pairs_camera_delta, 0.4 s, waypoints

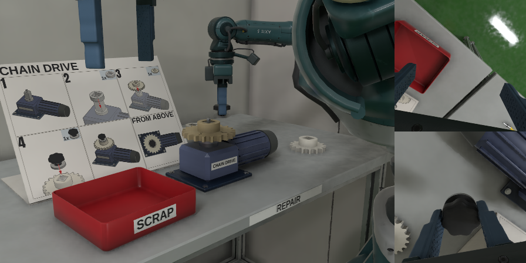R 67 -63 1090, 1 97 25, 1 25 -97, 42. L -93 -97 507, 1 97 25, -36 23 -90, 110. Base. Camera 1183, -1 -97 -25

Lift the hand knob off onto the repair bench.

R: position x=+2 y=+46 z=+30 rotation rx=+0.0 ry=+21.1 rz=+5.6 grip=-10 | L: position x=+0 y=+0 z=+0 | base forward=+0 left=+0 turn_left=+0.0
